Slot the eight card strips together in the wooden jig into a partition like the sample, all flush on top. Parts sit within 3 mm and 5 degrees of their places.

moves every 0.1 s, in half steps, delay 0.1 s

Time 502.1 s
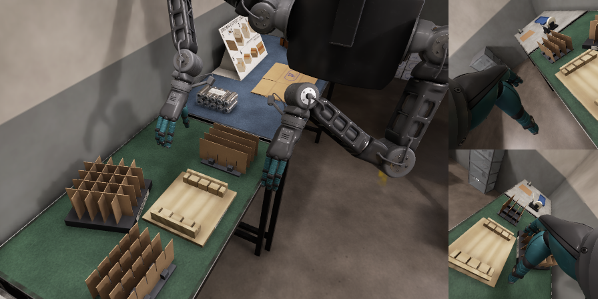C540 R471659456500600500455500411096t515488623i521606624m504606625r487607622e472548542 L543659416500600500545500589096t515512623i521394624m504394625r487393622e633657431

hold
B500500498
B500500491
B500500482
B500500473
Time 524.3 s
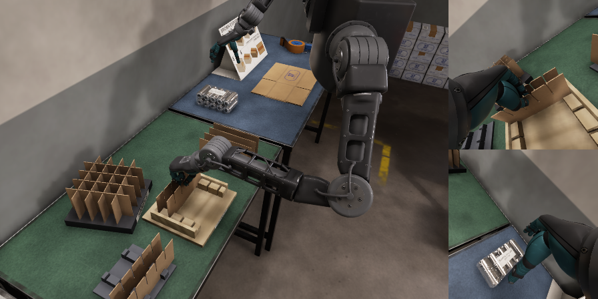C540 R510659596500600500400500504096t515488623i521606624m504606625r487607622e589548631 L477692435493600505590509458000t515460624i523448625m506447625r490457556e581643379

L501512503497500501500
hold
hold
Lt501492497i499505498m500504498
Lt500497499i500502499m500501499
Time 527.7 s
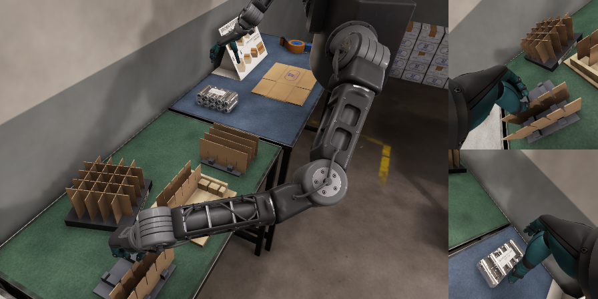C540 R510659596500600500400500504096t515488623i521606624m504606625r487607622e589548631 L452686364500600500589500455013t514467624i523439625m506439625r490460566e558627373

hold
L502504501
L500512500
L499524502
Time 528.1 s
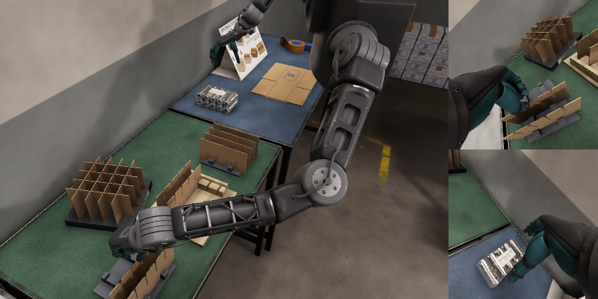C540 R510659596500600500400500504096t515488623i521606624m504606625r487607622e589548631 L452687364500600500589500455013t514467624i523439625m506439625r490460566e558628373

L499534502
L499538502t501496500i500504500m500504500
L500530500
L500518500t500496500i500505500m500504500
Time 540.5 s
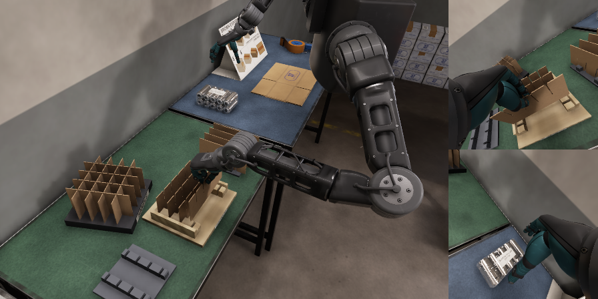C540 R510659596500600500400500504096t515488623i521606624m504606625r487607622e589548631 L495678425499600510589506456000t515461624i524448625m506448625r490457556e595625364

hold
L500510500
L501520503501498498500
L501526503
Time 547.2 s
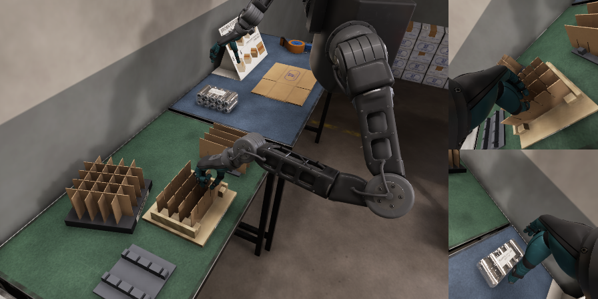C540 R510659596500600500400500504096t515488623i521606624m504606625r487607622e589548631 L497683431486598489587507451014t515467624i524439625m506439625r490460566e598634371

L521480566498536493500
L521496570499538491500
L520498568498538493500
L519500569498538493500
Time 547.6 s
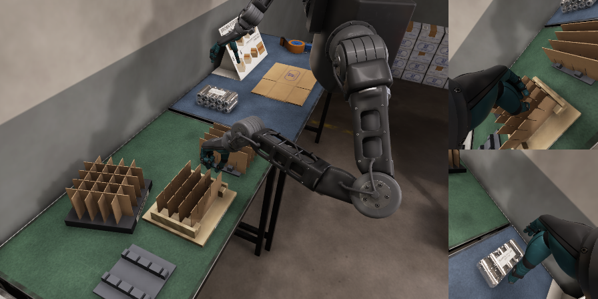C540 R510659596500600500400500504096t515488623i521606624m504606625r487607622e589548631 L501680445488599491571502429014t515468624i524439625m506439625r490460566e588633370

L521500570500538494500
L519498569501538492500
L521498570501538492500
L521500570500538494500
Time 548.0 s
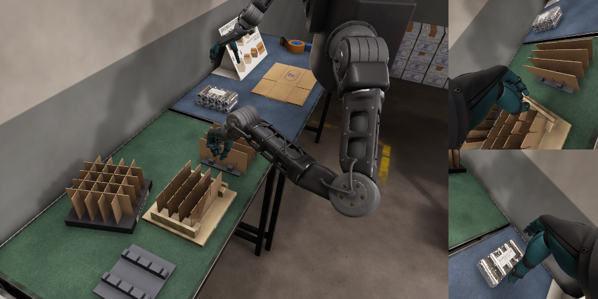C540 R510659596500600500400500504096t515488623i521606624m504606625r487607622e589548631 L506680463491599493545498410014t515468624i524439625m506439625r490460566e578637374

L521500570500538494500
L521500570500538494500
L519500569502538494500
L519502569502538494500
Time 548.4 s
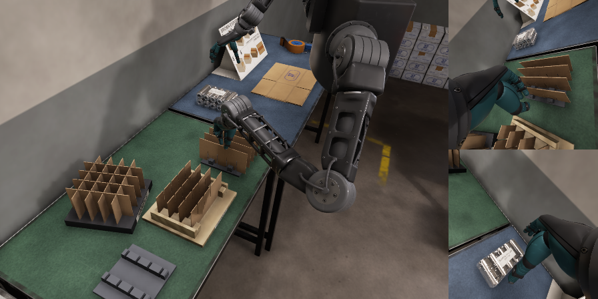C540 R510659596500600500400500504096t515488623i521606624m504606625r487607622e589548631 L511680476494600495521496402014t515468624i524439625m506439625r490460566e568643383

L519502569502538494500e457526553
L519500569501538496500e458524556
L522500568501538496500e456520557
L522500568502538494500e455516559
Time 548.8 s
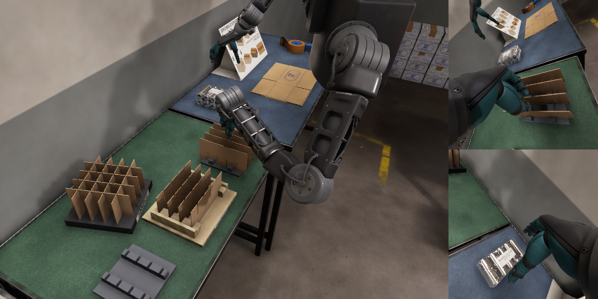C540 R510659596500600500400500504096t515488623i521606624m504606625r487607622e589548631 L515681491496600497492497400014t515468624i524439625m506439625r490460566e559648394

L519500569502538494500
L519502569501538496500
L519506565503536497500
L517516552503528497500
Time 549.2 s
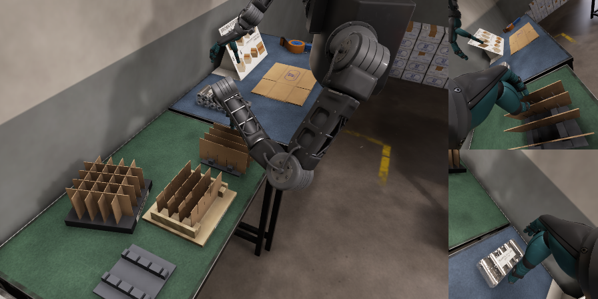C540 R510659596500600500400500504096t515488623i521606624m504606625r487607622e589547631 L519681506499600499464499407014t515468624i524439625m506439625r490460566e550650408

L513524538501520498500
L506524519501510498500
L500516506
L500510500500500500500
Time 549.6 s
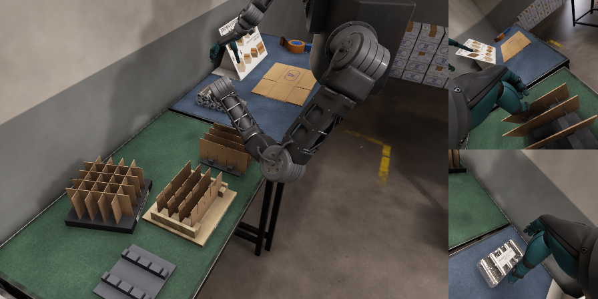C540 R510659596500600500400500504096t515488623i521606624m504606625r487607622e589547631 L521686511500600500455500410014t515468624i524439625m506439625r490460566e548651413

hold
hold
hold
L501510498
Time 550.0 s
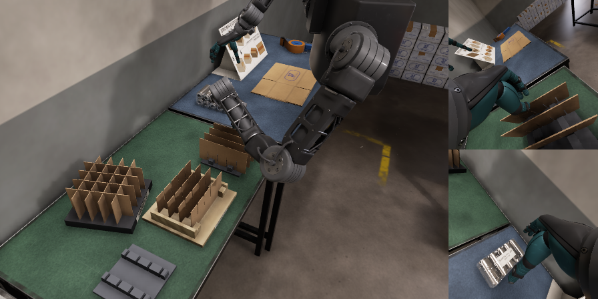C540 R510659596500600500400500504096t515488623i521606624m504606625r487607622e589547631 L521686511500600500455500411014t515468624i524439625m506439625r490460566e548651413

L501522498502502501500
L500534500
L500540500t500496500i500505500m500505500
L500530500
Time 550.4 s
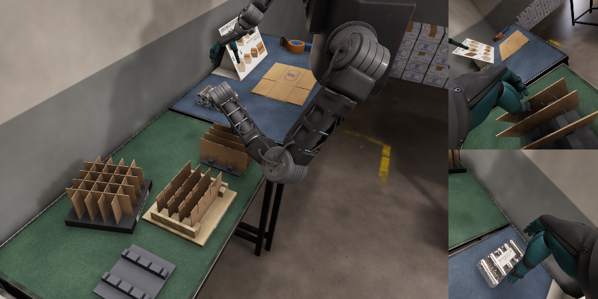C540 R510659596500600500400500504096t515488623i521606624m504606625r487607622e589547631 L521693511500600500454500411012t515467624i524440625m506440625r490460566e550652413

L500518500i500505500m500505500
Lt500497501i500505500m500505500
Lt500497501i500505500m500505500
Lt500496500i500505500m500504500
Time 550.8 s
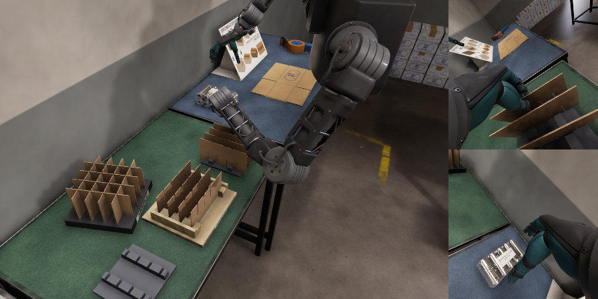C540 R510659596500600500400500504096t515488623i521606624m504606625r487607622e589547631 L521695511500600501454500411001t515463625i524447626m506447625r490460566e550652413

L500500500t500494500m500503500
Lt500495498i499502499m500502499
L500494500t501491497i498504498m499504498r500499498
L500486500t501488495i498506497m499505496r500500497
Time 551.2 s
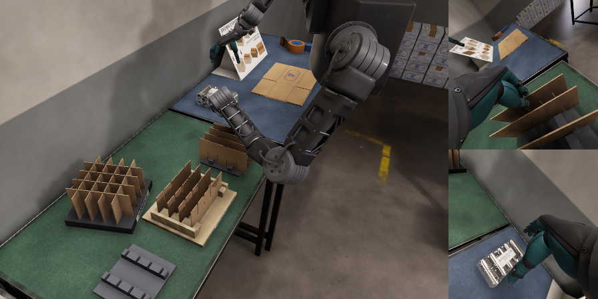C540 R510659596500600500400500504096t515488623i521606624m504606625r487607622e589547631 L521695511500600501455500411000t515461625i524448626m506448626r490460565e550652413

L500474500r500500497
L500462500t501488496m500506497r500500497
L498448499r500500497
L498436499r500500497
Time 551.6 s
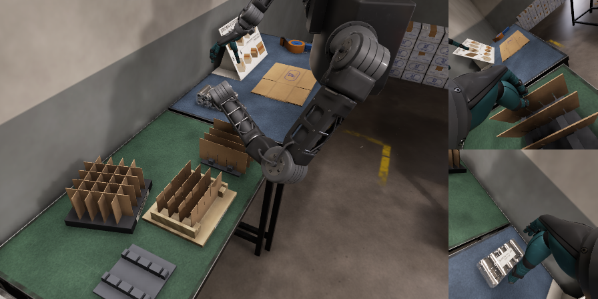C540 R510659596500600500400500504096t515488623i521606624m504606625r487607622e589547631 L521685511499600501455500411000t515461624i524448625m506448625r490460561e548651413

L500422500
L499412497r500499497
L493404489
L487408477
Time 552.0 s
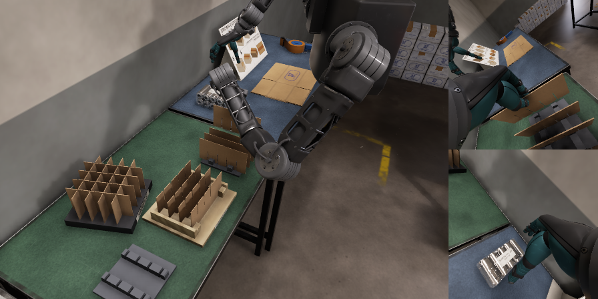C540 R510659596500600500400500504096t515488623i521606624m504606625r487607622e589547631 L521668510499600501455500411000t515461624i524449625m507448625r490459558e543647413

L473436447501500498500r500499499e487482475
L460470417e506484449
L452492402501500498500
L448498401501500498500r500499499
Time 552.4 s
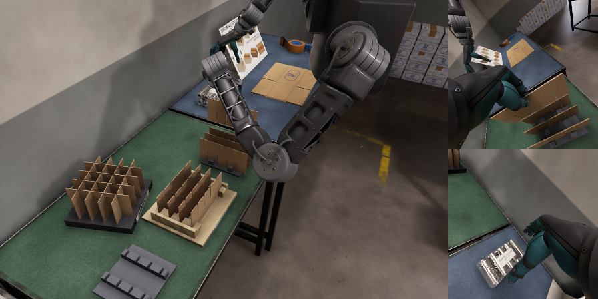C540 R510659596500600500400500504096t515488623i521606624m504606625r487607622e589547631 L513659495500600502455501411000t515461624i524449625m507448625r490458557e542643404

L450500403501500498500
L452502402
L453502400501500498500
L451500400
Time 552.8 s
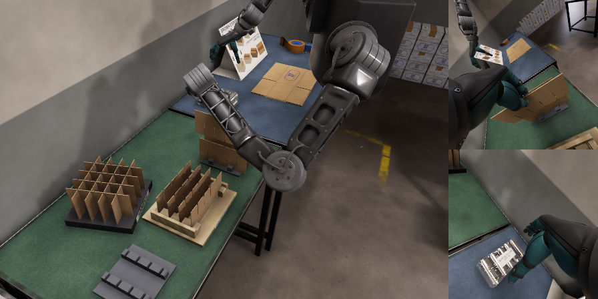C540 R510659596500600500400500504096t515488623i521606624m504606625r487607622e589548631 L502659473501600503455503411000t515461624i524449625m507448625r490457556e546638391

L448500403
L447500405502500501500
L450500403
L450500402501500498500
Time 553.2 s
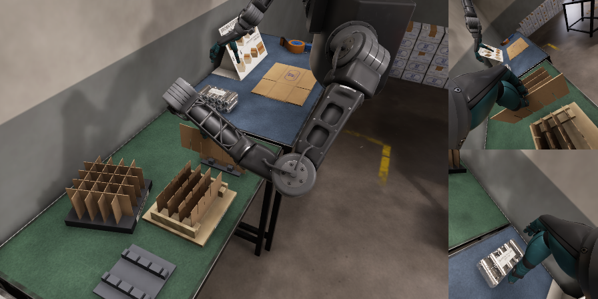C540 R510659596500600500400500504096t515488623i521606624m504606625r487607622e589548631 L491659452501600504455504411000t515461624i524449625m507448625r490457556e548632383

L450500402
L452500404500500500500
L452500404500500500500
L455506407e485464482
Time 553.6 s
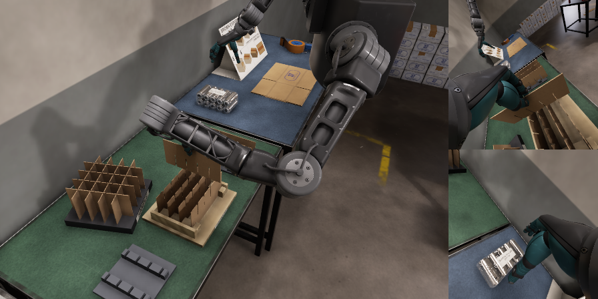C540 R510659596500600500400500504096t515488623i521606624m504606625r487607622e589548631 L481659431502600505455506411000t515461624i524449625m507448625r490457556e547627379

L463516427500500500500e488470486
L476528450e493488496
L490528480
L496518494
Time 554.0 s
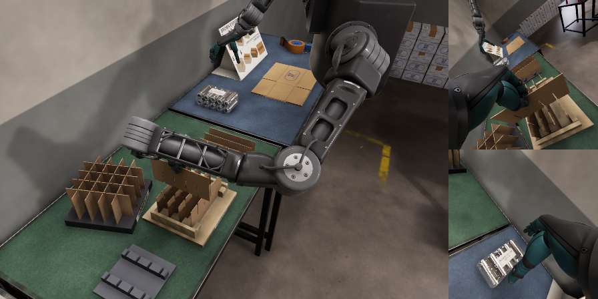C540 R510659596500600500400500504096t515488623i521606624m504606625r487607622e589548631 L475664420503600506455506411000t515461624i524449625m507448625r490457556e545624378

L498510499
hold
L502502501
hold
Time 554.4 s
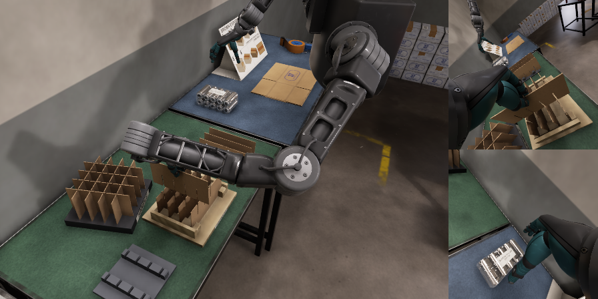C540 R510659596500600500400500504096t515488623i521606624m504606625r487607622e589547631 L475665419502600505455506411000t515461624i524449625m507448625r490457556e545624378

hold
L500500500
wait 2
L499508502499498504500
L499516502498496506500
L502522501499498504500
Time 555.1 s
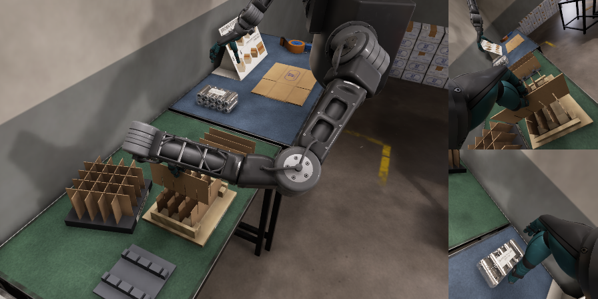C540 R510659596500600500400500504096t515488623i521606624m504606625r487607622e589548631 L475667420500600504456504410000t515461624i524449625m507448625r490457556e546624377

L500526500
L500538500
L500548500
L500548500
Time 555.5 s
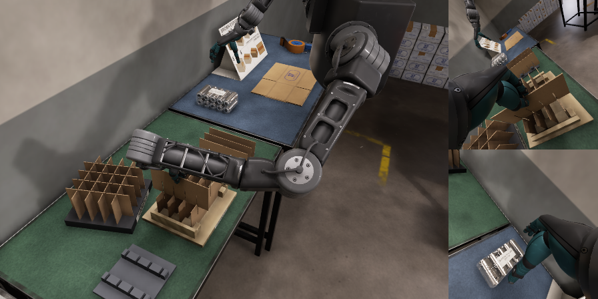C540 R510659596500600500400500504096t515488623i521606624m504606625r487607622e589548631 L475676420500600504456504410000t515461624i524449625m507448625r490457556e547627379

L500540500
L500532500
L500524500
L500518500
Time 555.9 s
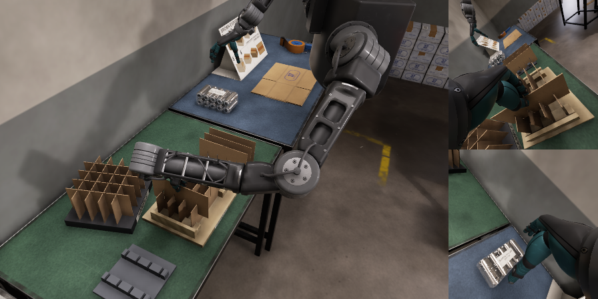C540 R510659596500600500400500504096t515488623i521606624m504606625r487607622e589547631 L475682420500600504456504410000t515461624i524449625m507448625r490457556e547629380

L500512500499500502500t502488496i499505499m499507497
L500508500
hold
L500500500
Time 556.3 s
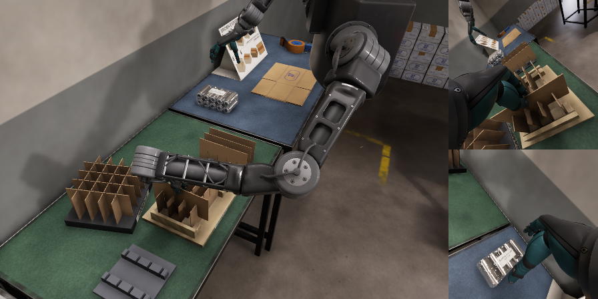C540 R510659596500600500400500504096t515488623i521606624m504606625r487607622e589547631 L475684420499600504456503410000t515461624i524449626m506449625r490457556e547629380

hold
L500502500
L500520500
L500538500
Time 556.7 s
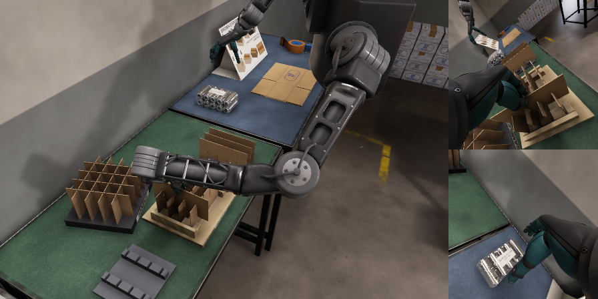C540 R510659596500600500400500504096t515488623i521606624m504606625r487607622e589547631 L475686420499600504456503410000t515461624i524449626m506449626r490457556e547630381

L500542500
L500536500
L500526500500500500500
L500516500
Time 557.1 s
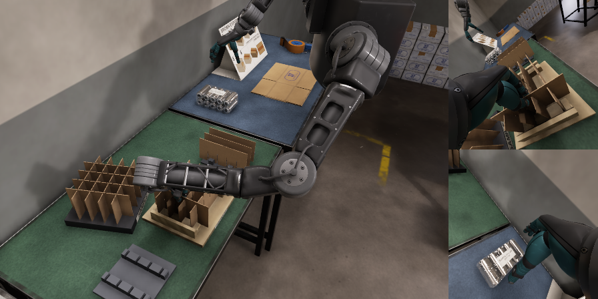C540 R510659596500600500400500504096t515488623i521606624m504606625r487607622e589548631 L475693420499600504456503410000t515461624i524449626m506449626r490457556e547632383

hold
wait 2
Lt501491497i499504498m500505497
L501498498t500497499i500501499m500502499
Lt500501500i500499500m500499500
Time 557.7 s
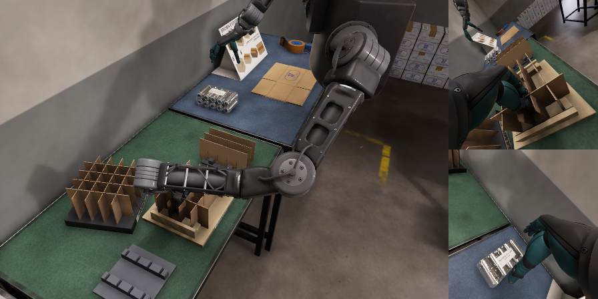C540 R510659596500600500400500504096t515488623i521606624m504606625r487607622e589548631 L475694420499600504456503410000t515461624i524449626m507448625r490457556e547632383

Lt500503500i500497500m500497500
Lt500505500i500495500m500495500
Lt500507500i499489500m500491500r500502504
Lt500504500i499492500m500493500r500503506
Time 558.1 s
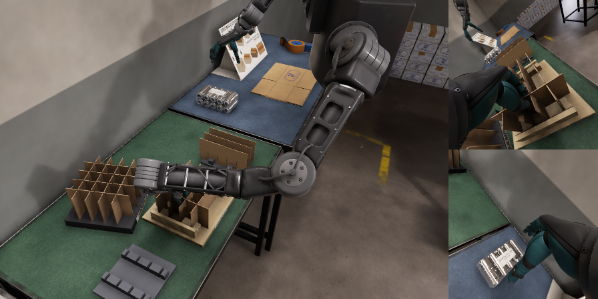C540 R510659596500600500400500504096t515488623i521606624m504606625r487607622e589548631 L475694420499600504456503410006t515465625i524444626m507444626r490457556e547632383

L500494500t500501500i500496500m500496500r500502507
L500476500r500500506
L504454508i500501500r500500504
L513436530
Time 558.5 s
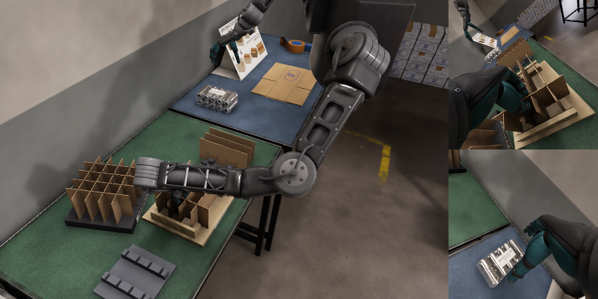C540 R510659596500600500400500504096t515488623i521606624m504606625r487607622e589547631 L475690420499600504456503410014t515468625i524438626m507439626r490460564e547631382

L526438555r500500501
L538462576e513500492
L546486591498500499500
L548498596
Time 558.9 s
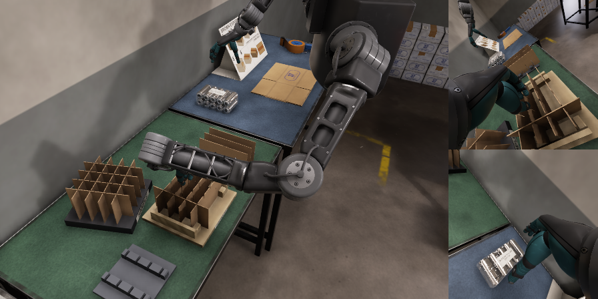C540 R510659596500600500400500504096t515488623i521606624m504606625r487607622e589547631 L481680433499600503456503410014t515468625i524439626m507439626r490460566e550631380

L548500598
L548502596501502498500
L548502596
L548502596500500500500
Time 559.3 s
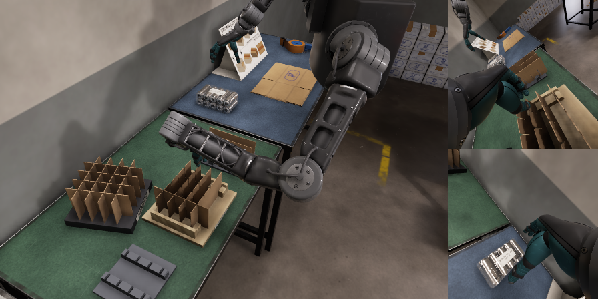C540 R510659596500600500400500504096t515488623i521606624m504606625r487607622e589548631 L492680453500600502455502411014t515468625i524439626m507439626r490460566e551636384

L548504596
L548504596500500500500
L548502598
L548502598500502500500
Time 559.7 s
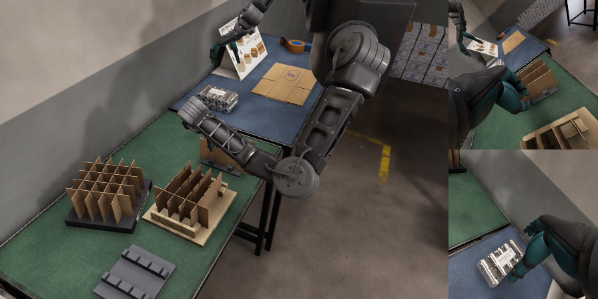C540 R510659596500600500400500504096t515488623i521606624m504606625r487607622e589548631 L502681474500600501455501411014t515468625i524439626m507439626r490460566e551642392

L548502596
L548504596498500499500
L545510588
L534520568
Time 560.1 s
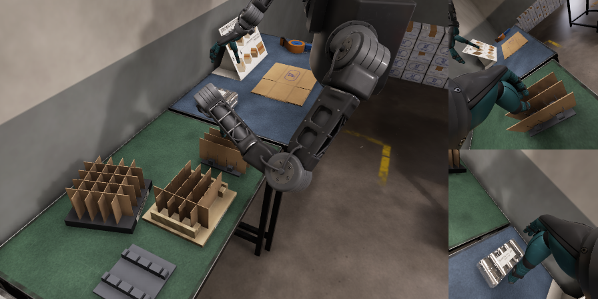C540 R510659596500600500400500504096t515488623i521606624m504606625r487607622e589548631 L513681495500600500455500411014t515468625i524439626m507439626r490460566e548647404

L522524543
L511520518
L503514505
hold
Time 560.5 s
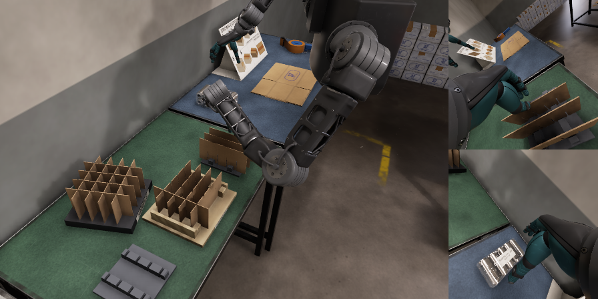C540 R510659596500600500400500504096t515488623i521606624m504606625r487607622e589548631 L517686503500600500455500411014t515468625i524439626m507439626r490460566e549649408

hold
hold
L501512498
L501524498
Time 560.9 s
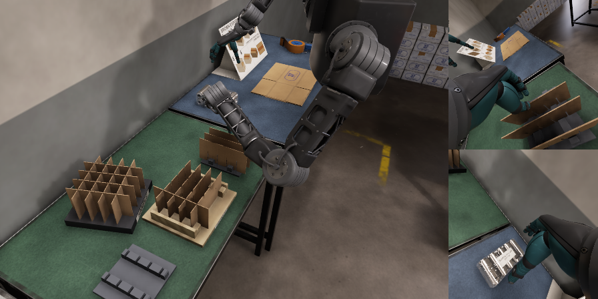C540 R510659596500600500400500504096t515488623i521606624m504606625r487607622e589548631 L517686503500600501455500411014t515468625i524439626m507439626r490460566e549649408

L503534499
L502538501t500494500i500506500m500506500
L500530500
L499516502t500494500i500506500m500506500
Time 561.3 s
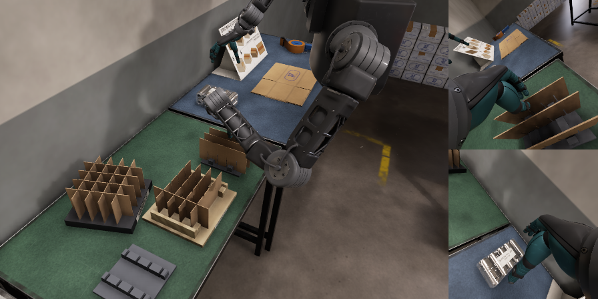C540 R510659596500600500400500504096t515488623i521606624m504606625r487607622e589548631 L517694503500600500455500411008t515465625i524442626m507442626r490460566e551650408

L499506502t500495500i500506500m500506500
L500502500t500495500m500505500
Lt500496498i499503498m500502498
Lt501491496i499504497m499503497r500500498
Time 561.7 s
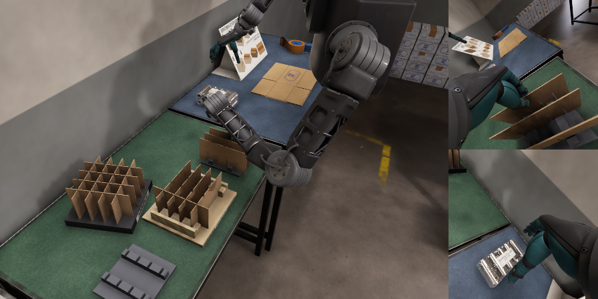C540 R510659596500600500400500504096t515488623i521606624m504606625r487607622e589548631 L517695503500600501455500411000t515461625i524447626m507447626r490460566e551651408

L500498500t501487495i498505497m499504497r500500497
L500484500t501489496i499505498r500500497
L500466500r500500497
L500440500r500500497
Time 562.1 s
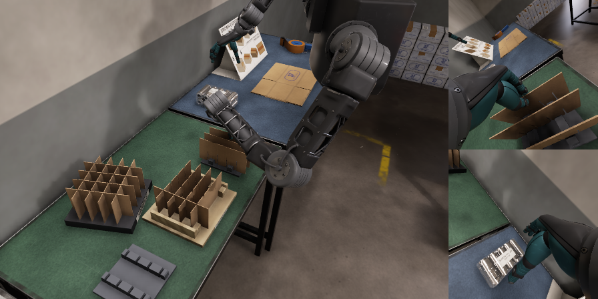C540 R510659596500600500400500504096t515488623i521606624m504606625r487607622e589548631 L517693503500600500455500411000t515459624i524447625m506447625r490460563e551650408

L500416500r500500497
L498398499
L497392497r500499497
L490400480
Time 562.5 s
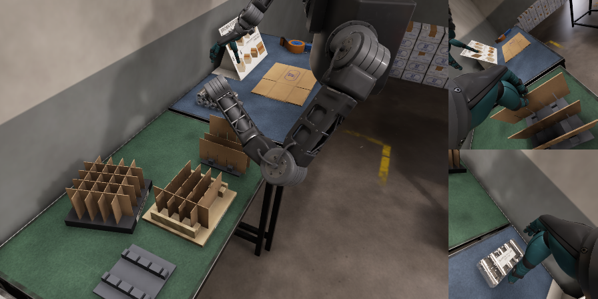C540 R510659596500600500400500504096t515488623i521606624m504606625r487607622e589548631 L517674503500600501455500411000t515459624i524447625m506447625r490460559e545646407

L478416457
L464448431501500498500r500499498
L455480414
L450498402501500498500e518482445
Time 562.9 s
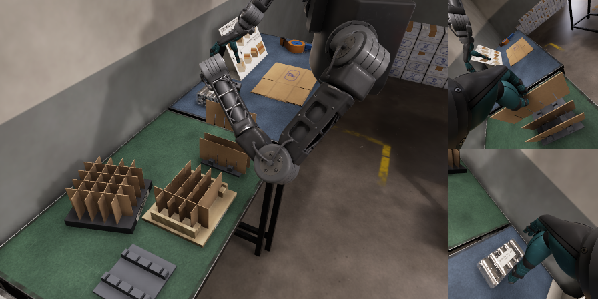C540 R510659596500600500400500504096t515488623i521606624m504606625r487607622e589548631 L511659492500600501455501411000t515459624i524447625m506447625r490458556e542641399

L449502399501500498500
L448502401503500499500
L448502401
L448502401501500498500
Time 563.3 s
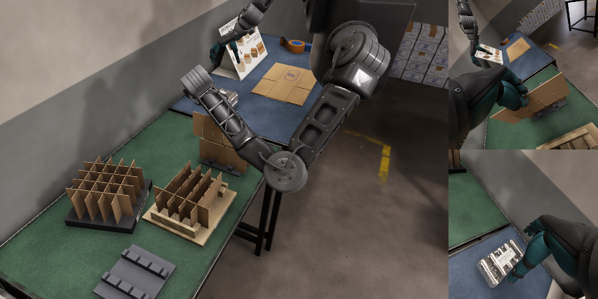C540 R510659596500600500400500504096t515488623i521606624m504606625r487607622e589548631 L499659468501600503455503411000t515459624i524447625m506447625r490458556e547636388

L448500401501500498500
L448498401
L448498401500500500500
L448500401503500499500
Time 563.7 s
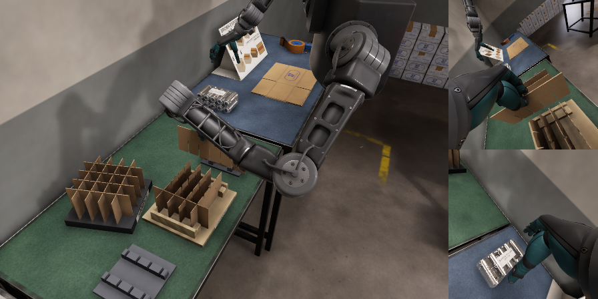C540 R510659596500600500400500504096t515488623i521606624m504606625r487607622e589548631 L489659449502600504455504411000t515459624i524447625m506447625r490458556e548631381

L452504404
L462516424
L476528450
L489526477
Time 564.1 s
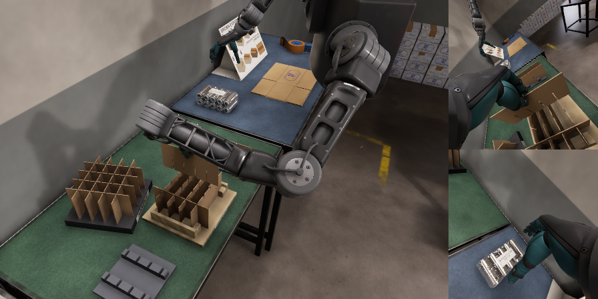C540 R510659596500600500400500504096t515488623i521606624m504606625r487607622e589548631 L480661431503600505455506411000t515459624i524447625m506447625r490458556e547628379

L498520493
L500510500
L500504500
hold
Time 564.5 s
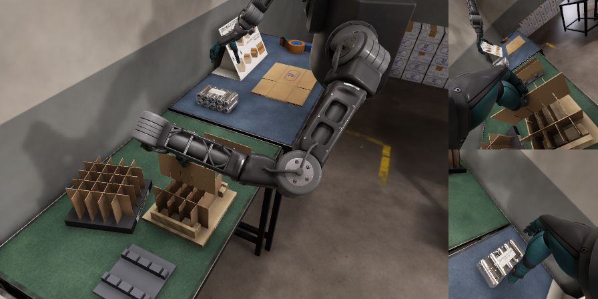C540 R510659596500600500400500504096t515488623i521606624m504606625r487607622e589548631 L479665429502600505455505411000t515459624i524447625m506447625r490458556e547628380

hold
hold
L501510498502498501500
L501522496505498504500
L501526496
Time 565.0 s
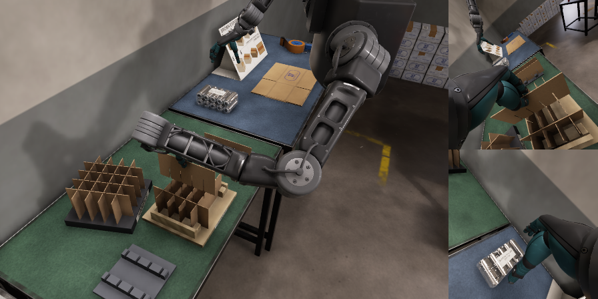C540 R510659596500600500400500504096t515488623i521606624m504606625r487607622e589548631 L479666429502600506456506411000t515459624i524447625m506447625r490458556e548629379

L501528498
L499538502
L501550503
L502550501
